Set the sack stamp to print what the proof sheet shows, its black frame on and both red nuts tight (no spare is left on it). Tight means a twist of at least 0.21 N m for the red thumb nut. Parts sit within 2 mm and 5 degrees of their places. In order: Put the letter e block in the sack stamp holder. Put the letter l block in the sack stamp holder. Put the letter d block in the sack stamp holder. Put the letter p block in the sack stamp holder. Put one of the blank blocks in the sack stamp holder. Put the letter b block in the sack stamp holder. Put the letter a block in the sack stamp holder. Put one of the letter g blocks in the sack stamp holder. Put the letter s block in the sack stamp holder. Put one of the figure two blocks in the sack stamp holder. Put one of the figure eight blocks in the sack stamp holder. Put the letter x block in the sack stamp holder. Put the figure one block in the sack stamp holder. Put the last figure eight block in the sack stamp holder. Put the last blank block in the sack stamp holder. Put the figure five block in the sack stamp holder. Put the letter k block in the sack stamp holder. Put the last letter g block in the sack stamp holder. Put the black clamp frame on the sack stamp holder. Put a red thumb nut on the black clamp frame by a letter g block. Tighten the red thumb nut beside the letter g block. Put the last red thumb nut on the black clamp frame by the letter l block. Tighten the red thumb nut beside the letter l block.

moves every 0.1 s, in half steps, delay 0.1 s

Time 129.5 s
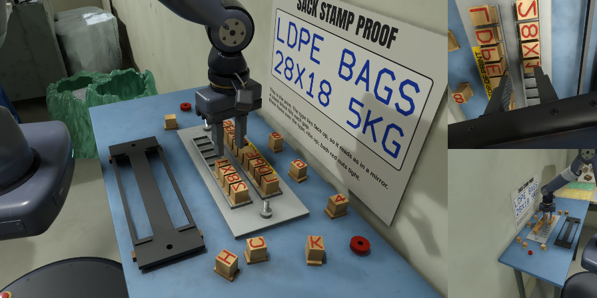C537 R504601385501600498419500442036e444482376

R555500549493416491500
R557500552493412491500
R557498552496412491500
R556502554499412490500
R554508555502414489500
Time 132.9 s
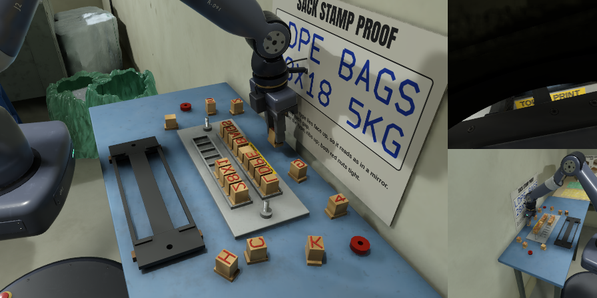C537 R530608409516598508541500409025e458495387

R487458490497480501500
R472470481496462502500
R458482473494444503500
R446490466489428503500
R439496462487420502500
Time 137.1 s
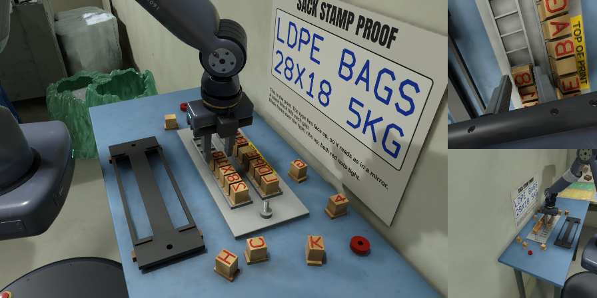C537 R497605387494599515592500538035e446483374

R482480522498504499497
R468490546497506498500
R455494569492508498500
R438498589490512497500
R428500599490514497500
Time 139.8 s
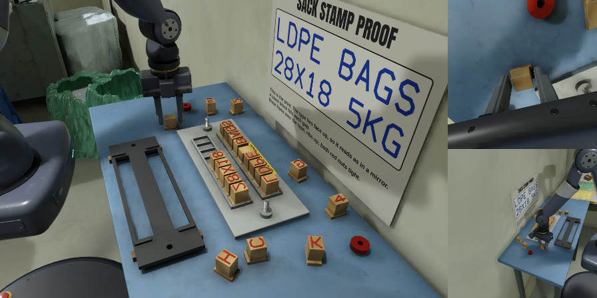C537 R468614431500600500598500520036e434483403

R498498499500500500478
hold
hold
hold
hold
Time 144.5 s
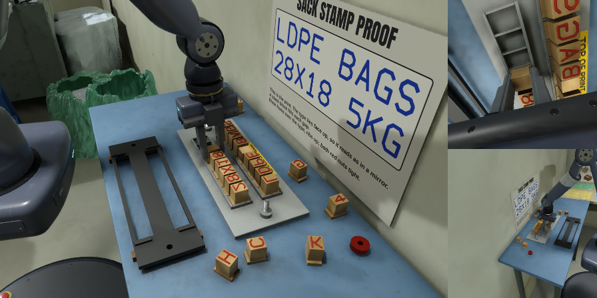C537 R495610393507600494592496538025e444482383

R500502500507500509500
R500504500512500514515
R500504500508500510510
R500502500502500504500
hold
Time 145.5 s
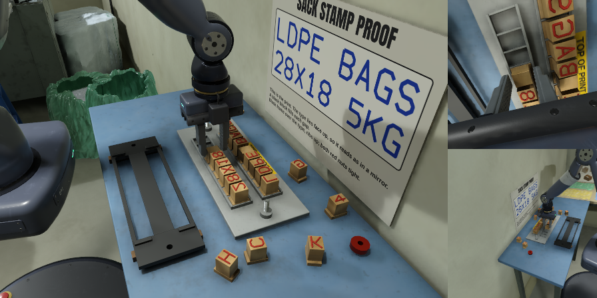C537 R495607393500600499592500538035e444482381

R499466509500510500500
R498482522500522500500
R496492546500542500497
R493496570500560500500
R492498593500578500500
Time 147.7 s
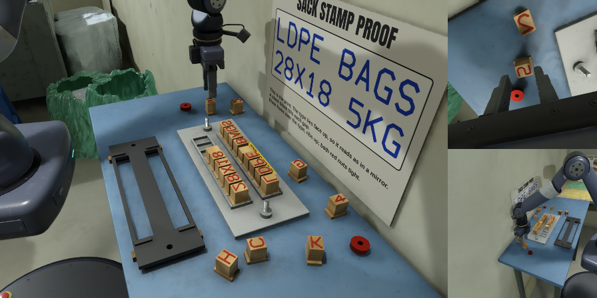C537 R492604450500600500528500404036e442490408

R500496496
hold
R499498497
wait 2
R498512499
R498524499
R498534499
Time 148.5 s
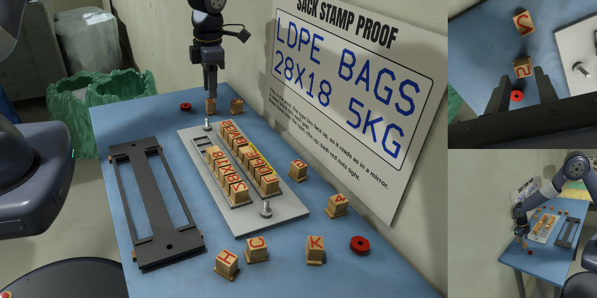C537 R492604450500600500528500404036e442491409

R497538498
R497534498
R499520497500500500478
R499510497
R499502497
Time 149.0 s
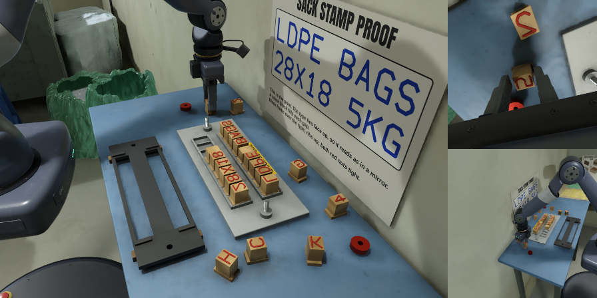C537 R491613450500600500528500404032e445495411

hold
R499496497
R499486497
R499472497
R499454497
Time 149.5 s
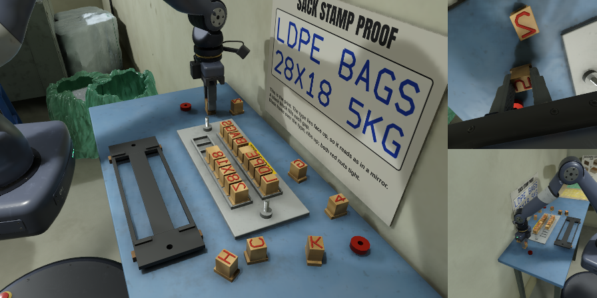C537 R491612450500600500528500404025e445494411

R498444496
R500446488499490502500
R500458477499478502500
R500472456496458502500
R499482434492438505500
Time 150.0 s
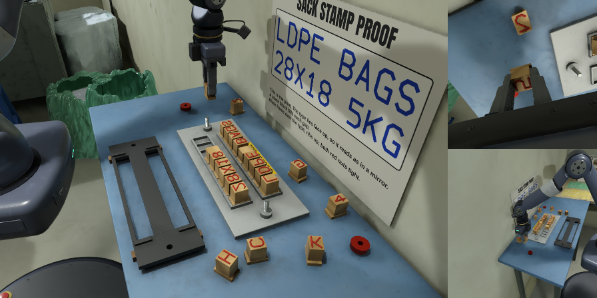C537 R492600448500600499536500407025e441488406

R500492417489424503500
R503496404487412502500
R502498402487408502500
R500500402487408499500
R499500404489408496500
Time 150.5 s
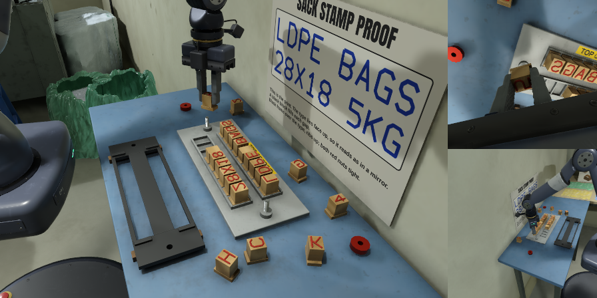C537 R492598426501599490589495454025e439483397

R499498404490408494500
R500500417490422494500
R501504436491440495500
R500504456495458497500
R500502472498476496500
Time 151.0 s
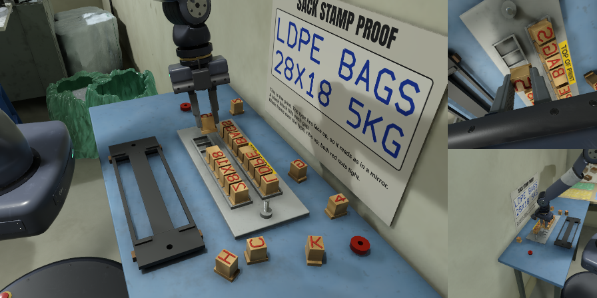C537 R492599403515598487595490528025e433478387

R499500486499488497500
hold
hold
hold
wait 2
R499500502
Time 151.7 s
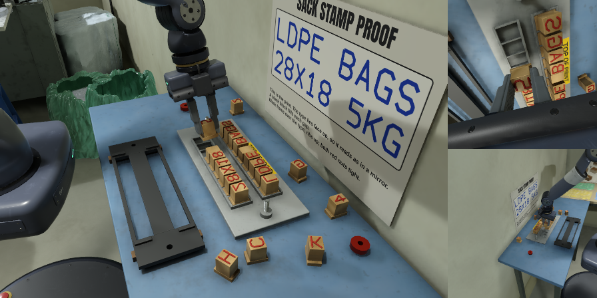C537 R492599399518598488591488539025e432477385

hold
R498500499
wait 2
R499514497
R499530497
R499536497
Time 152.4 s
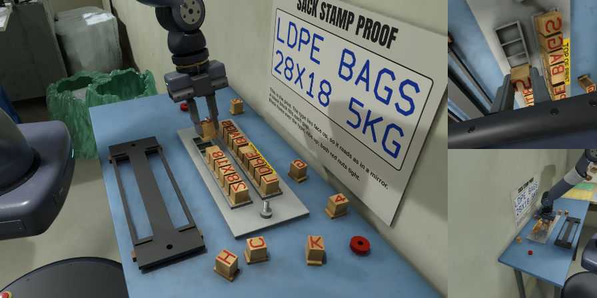C537 R492600399518598488591488539025e433477386

R499530497
R499522497
R498514499
R495508501
R495504501501500503500
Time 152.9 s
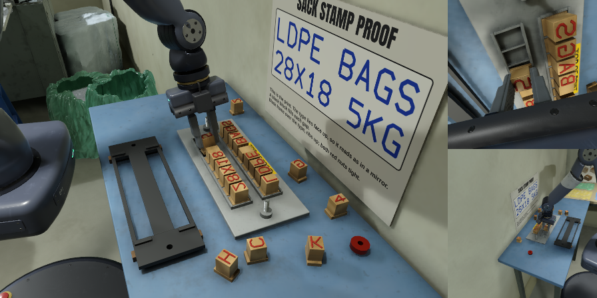C537 R492608399518598488591488539025e438480388

R498506499507500511500
R500510496515500523500
R499508497513500517500
hold
R498498499
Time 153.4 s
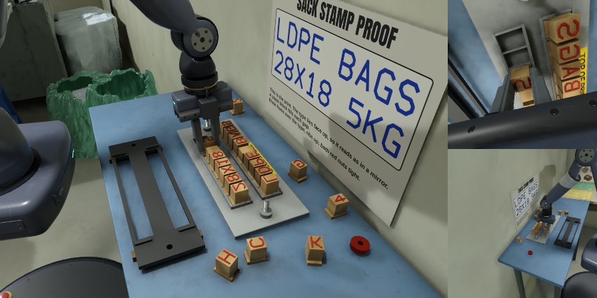C537 R492610399507600495592495539025e442482386

hold
R498498499501500503500
R499502497505500508500
R501504498509500512514
R501504498508500510510
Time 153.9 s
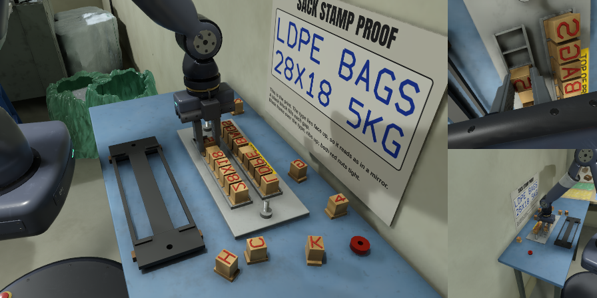C537 R492610399503600497592498538025e443482385

hold
hold
R498496499
R499484497
R499472497
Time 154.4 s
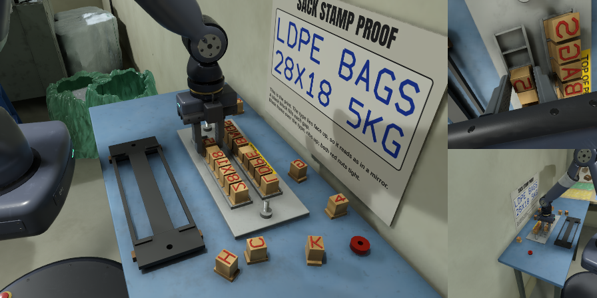C537 R493610399500600500592500538035e445483384

R498462499
R499460497500502500504
R504470489499510502500
R515480474499522502500
R530490453500542500497
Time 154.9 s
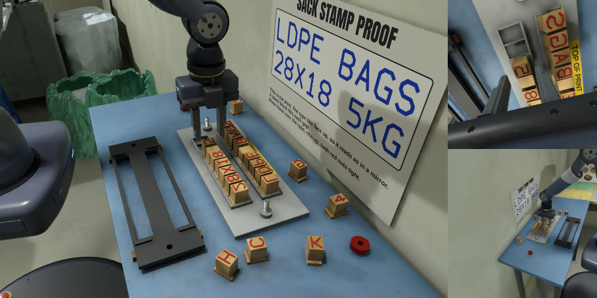C537 R493601397500600500594500533039e439480382

R545494431501562498500
R558498414500580500500
R563498405500588500500
R567498398500592500500
R565496397500592500500
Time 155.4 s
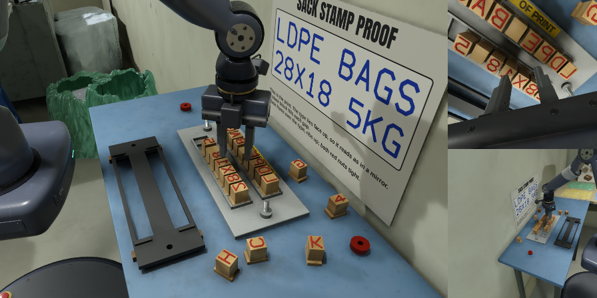C537 R508600376500600500594500466036e446483374

R566498400498592499500
R566502400498592499500
R568504401500594500500
R566504404500590500500
R555510419498576499500
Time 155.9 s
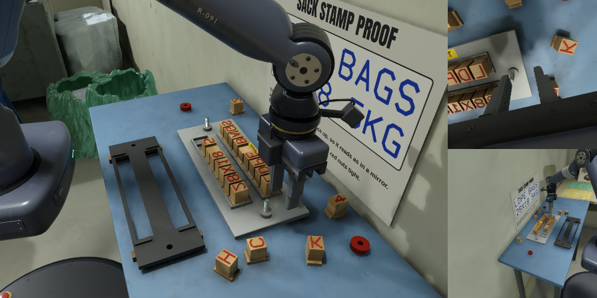C537 R526601349499600501535501406036e457492361

R542514432498562499500
R528512456498542499500
R518506473499524497500
R509502489499510497500
hold
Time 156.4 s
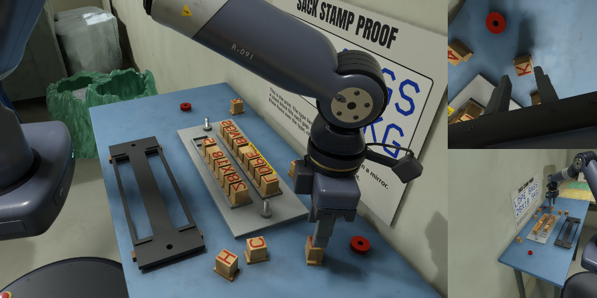C537 R536604335500600500492500400036e465502353

R497500501500500500500
R497498501
hold
R498500499
R498510499
R498522499
R499534502
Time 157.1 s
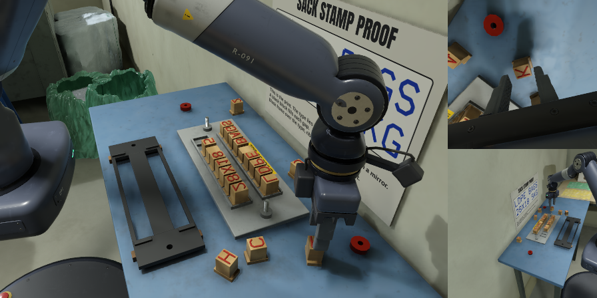C537 R536605335500600500492500400036e465502352

R500540500
R500532500
R498522499500500500478
hold
R497502501
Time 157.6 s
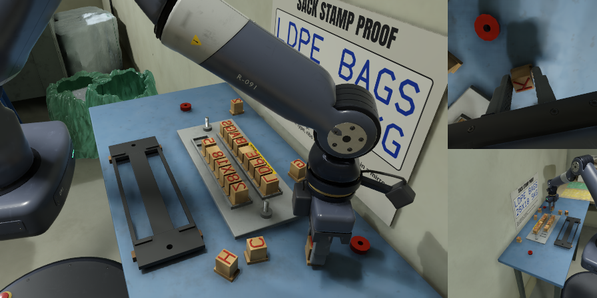C537 R536614335500600500492500400027e468507352

hold
R499496502
R499486502
R498472499
R497456498
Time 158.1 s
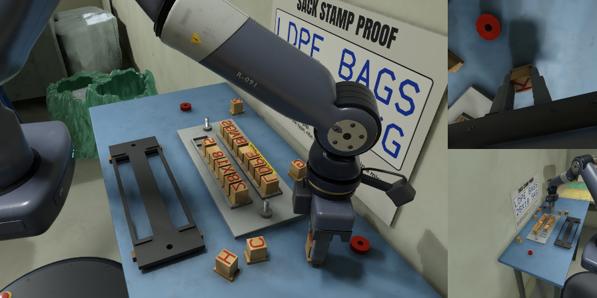C537 R536612335500600500492500400025e468506352

R497446501
R490448513499490502500
R484458528499478502500
R467472552498458503500
R452484574495438504500
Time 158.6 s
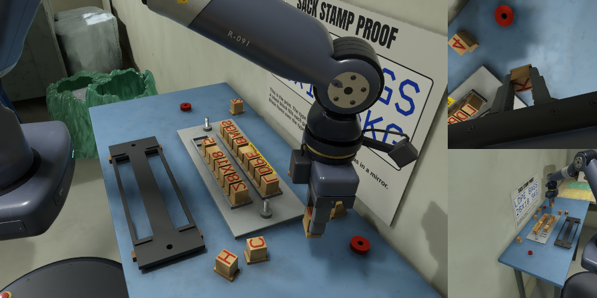C537 R534600339499600499503500400025e463499354

R438490598492420505500
R428494611491410507500
R424496613491408507500
R422496612491406504500
R424494609490408501500
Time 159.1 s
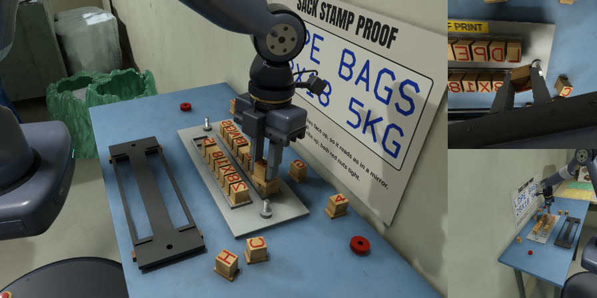C537 R516598367498600490573495432025e453488369

R425492611491408499500
R424496609492408498500
R426502602492410498500
R434504589495422497500
R449504570497440498500
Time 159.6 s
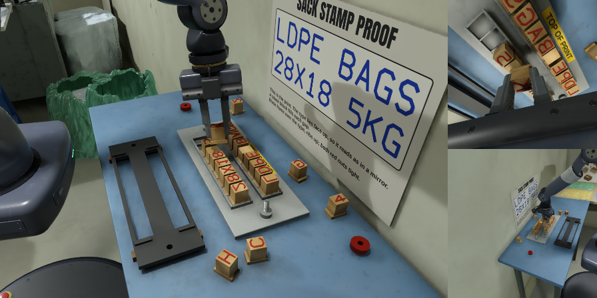C537 R496598396512598485599490512025e437479384

R466502545499460497500
R480502526499476497500
R491502511500488500500
hold
hold
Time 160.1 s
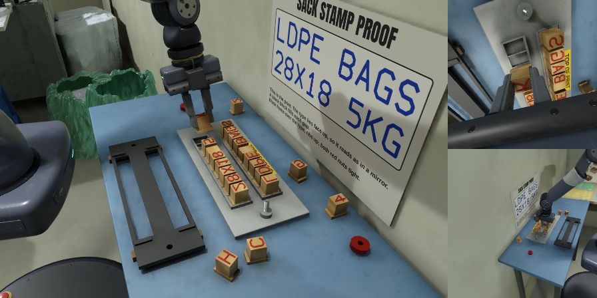C537 R489599405517598487591489539025e431477388

hold
R501514498
R500530500
R501536498499502497500
R501530498
R501524498500500500500
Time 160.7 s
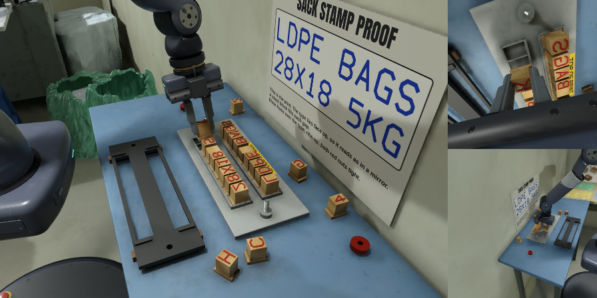C537 R490604405518598487592489539025e435479390

R498516499
R496510500
R493506500502500501500
R498506499509500512500
R502508497515500523500
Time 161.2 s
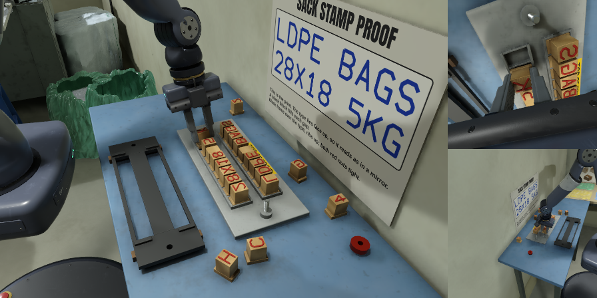C537 R489608405517598487592489539025e438481391

R502506497511500516500
hold
hold
R500502500505500508500
R501506498511500513515
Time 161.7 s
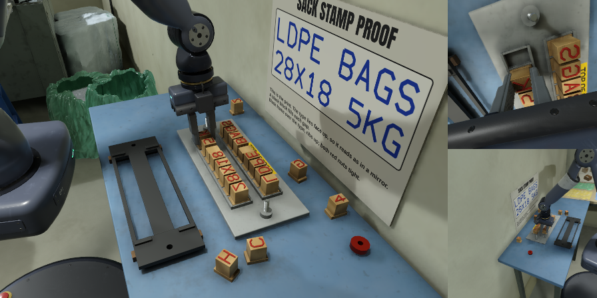C537 R490610405507600494592496538025e441482389

R501506498508500510510
hold
hold
R498496499
R500484500
